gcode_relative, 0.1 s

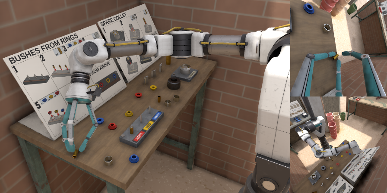R 519 294 28, -41 58 -71, 50 79 36, 26, tips 0 -19 200, 17 10 200, -17 10 199. Base. Camera 15 610 573, 50 -68 -54, -80 -60 0

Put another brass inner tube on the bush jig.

G91 G1 X-0.1 Y-0.3 Z-0.8 A0.0 B0.0 C0.0 S25.8
